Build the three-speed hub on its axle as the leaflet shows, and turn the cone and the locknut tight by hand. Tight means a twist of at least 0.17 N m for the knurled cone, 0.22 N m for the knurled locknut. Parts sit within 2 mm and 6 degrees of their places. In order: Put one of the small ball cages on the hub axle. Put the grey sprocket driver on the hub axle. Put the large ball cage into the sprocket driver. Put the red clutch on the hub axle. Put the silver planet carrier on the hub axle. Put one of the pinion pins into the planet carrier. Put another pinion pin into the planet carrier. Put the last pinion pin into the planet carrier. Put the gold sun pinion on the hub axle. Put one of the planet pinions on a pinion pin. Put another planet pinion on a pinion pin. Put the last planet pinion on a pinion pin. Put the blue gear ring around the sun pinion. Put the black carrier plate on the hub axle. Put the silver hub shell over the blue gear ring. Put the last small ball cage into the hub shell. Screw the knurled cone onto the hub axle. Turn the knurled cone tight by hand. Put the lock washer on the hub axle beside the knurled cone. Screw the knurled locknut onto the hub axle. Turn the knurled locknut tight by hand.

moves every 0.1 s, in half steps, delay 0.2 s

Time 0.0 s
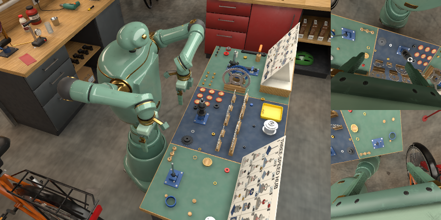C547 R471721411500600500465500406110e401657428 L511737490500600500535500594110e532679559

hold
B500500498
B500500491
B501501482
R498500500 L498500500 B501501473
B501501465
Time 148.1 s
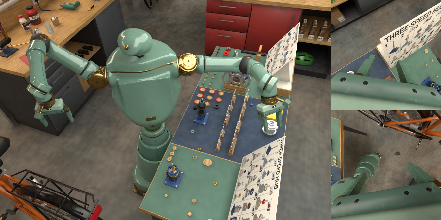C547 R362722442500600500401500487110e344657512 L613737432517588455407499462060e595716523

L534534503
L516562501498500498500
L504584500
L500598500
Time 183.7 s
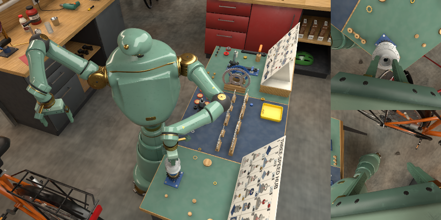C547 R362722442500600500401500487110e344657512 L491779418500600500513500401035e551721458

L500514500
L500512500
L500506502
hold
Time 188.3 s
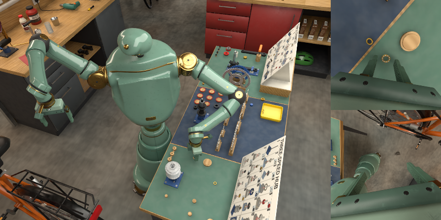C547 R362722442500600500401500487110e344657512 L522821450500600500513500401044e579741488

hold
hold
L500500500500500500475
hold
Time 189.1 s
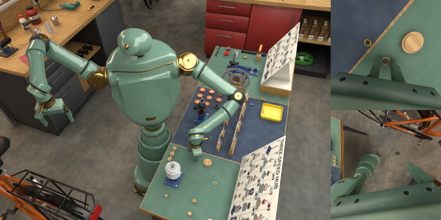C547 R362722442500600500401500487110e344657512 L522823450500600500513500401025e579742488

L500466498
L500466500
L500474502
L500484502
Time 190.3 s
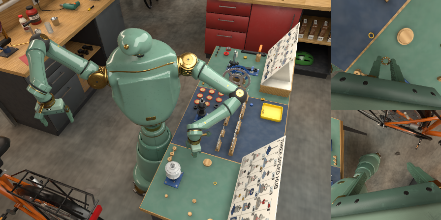C547 R362722442500600500401500487110e344657512 L519808446500600500519500402025e578735484

L450414454502478500500
L450418450500476500500
L447422445500474500500
L441436441500472500500
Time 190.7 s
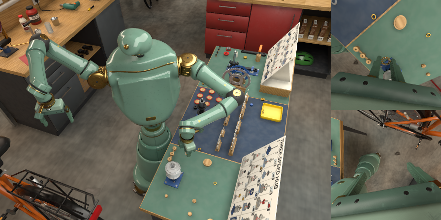C547 R362722442500600500401500487110e344657512 L508789436500600500536500407025e570725471

L439454439500470500500
L445472445500474500500
L455490458498480500500
L472514474498486500500
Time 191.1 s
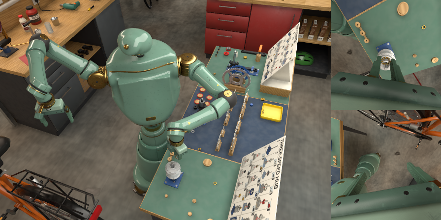C547 R362722442500600500401500487110e344657512 L495778423500600501556501417025e556717460

L487530487
L497522494498498502500
hold
hold
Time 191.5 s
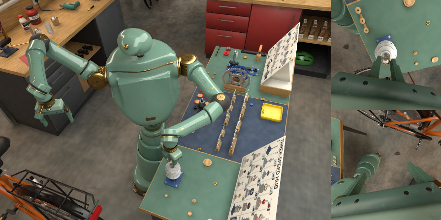C547 R362722442500600500401500487110e344657512 L491782418500600500561500421025e551720457

hold
L500510502
L502522502
L502528502
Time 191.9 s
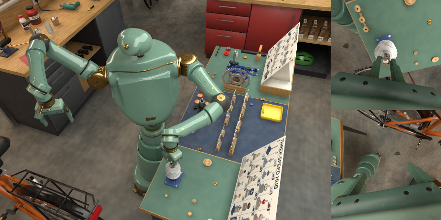C547 R362722442500600500401500487110e344657512 L491783419500600500561500421025e551720458

L500528500
L500524500
L500516500
L500508502
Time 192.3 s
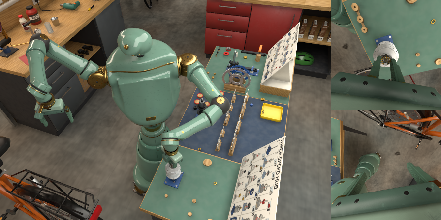C547 R362722442500600500401500487110e344657512 L491789419500600500561500421025e551724458

hold
hold
L500504502502500500514
L500504502500500500511
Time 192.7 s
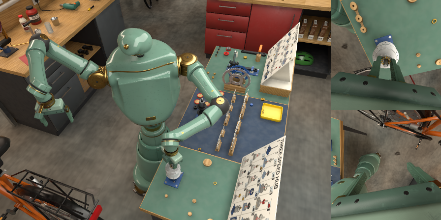C547 R362722442500600500401500487110e344657512 L491790419500600500561500421025e551725458

L500504500500500500500
hold
hold
hold
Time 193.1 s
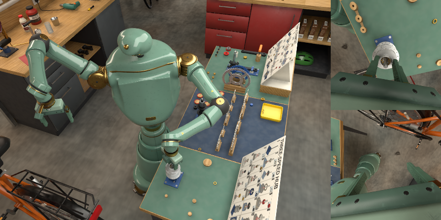C547 R362722442500600500401500487110e344657512 L491791419500600500561500421036e551725458

L500470502
L500442502
L500440500
L500452500
L502472500
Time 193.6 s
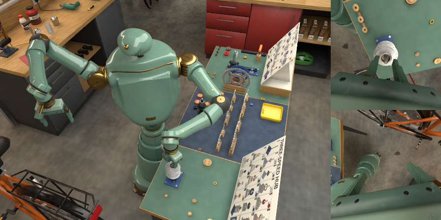C547 R362722442500600500401500487110e344657512 L491783419500600500561500421036e552719458

hold
L500500500
hold
hold
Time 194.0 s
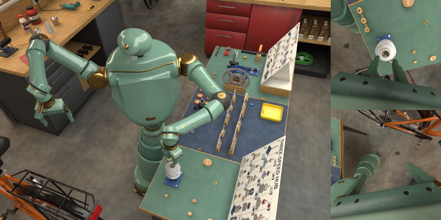C547 R362722442500600500401500487110e344657512 L491778419500600500561500421036e552717457

hold
B498500504
B492501514
B484502527
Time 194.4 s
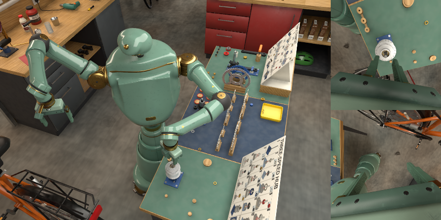C547 R362722442500600500401500486110e344657512 L491778419500600500561500421036e552717458

B476502541
B469502553
B464502561
B460502567
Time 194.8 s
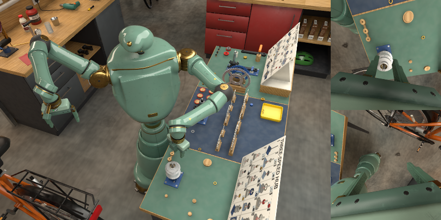C547 R373722441500600500403500474110e346657508 L504778434500600500570500429036e559717480

B458502571
B458502571
B460502567
B464502561
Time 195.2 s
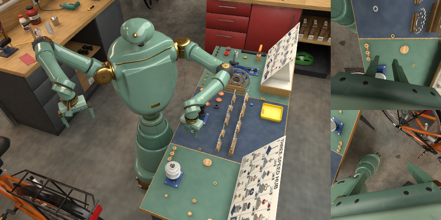C547 R392722444500600500411500454110e351657503 L521778465500600500584500445036e565717522

B470502550
B477502539
B485502526
B494501511
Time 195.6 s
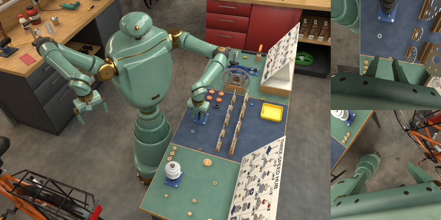C547 R405722449500600500419500441110e356657501 L529778490500600500591500460036e564717553

hold
hold
hold
hold
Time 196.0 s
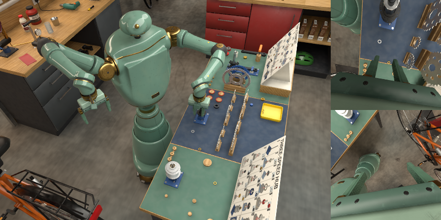C547 R407722449500600500421500439110e357657500 L531778492500600500592500461036e564717557

hold
hold
hold
hold
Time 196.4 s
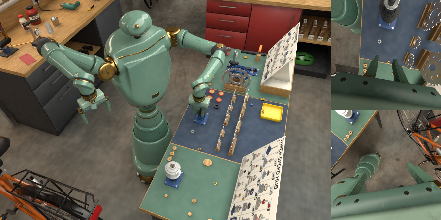C547 R407722449500600500421500439110e356657500 L530778492500600500592500461036e564717556

hold
L498494524500490500500
L498488548500480500500
L500482566500474500500
L499478578500468500500
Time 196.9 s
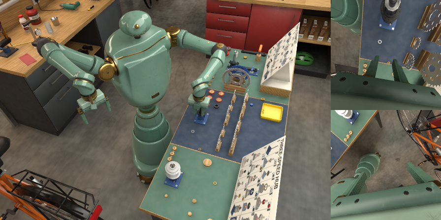C547 R407722449500600500421500439110e356657500 L530777496500600500594500466036e566715560

L499482584500464500500
L501486586502464500506
L501492586502464502500
L501502586502466502500
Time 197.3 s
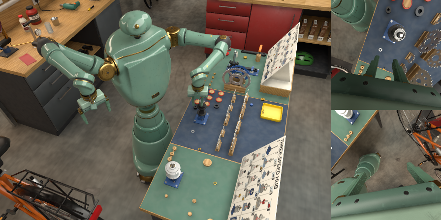C547 R407722449500600500421500439110e356657500 L530773513500600499600500490036e573709574

L499526582502468500500
L500552574502470500500
L499572560502474500500
L500586548500480500500
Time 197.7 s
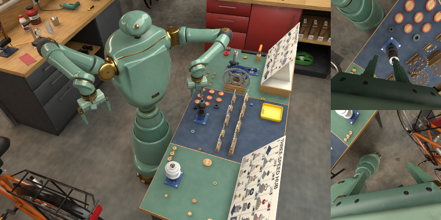C547 R407722449500600500421500439110e356657500 L530777531500600499599500516042e577711588

L500592544500482500500
L498592542500484500500
L499592534500486500500
L502588528500488500500
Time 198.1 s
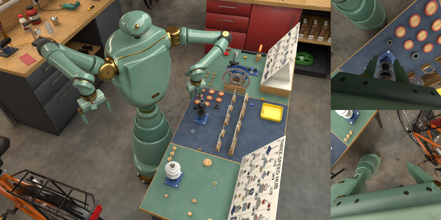C547 R407722449500600500421500439110e356657500 L531796542500600500595500532042e577723594

L501568516
L499546506
L500524502
hold
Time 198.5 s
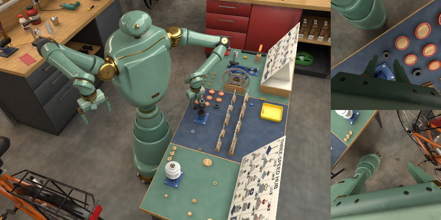C547 R407722449500600500421500439110e356657500 L531814547500600500593500538042e575732596

hold
hold
L500516500
L502530502
